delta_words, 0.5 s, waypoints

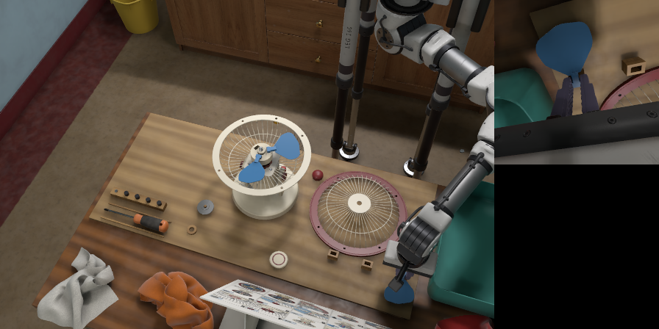R 280 1246 502, 3 100 6, -94 0 35, 13. Base. Camera 1297, -7 83 56, 100 8 0

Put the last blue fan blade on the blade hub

R left 80 up 117 away 65 tipnear 1 cw 31 tipleft 1 close 13 B500500500
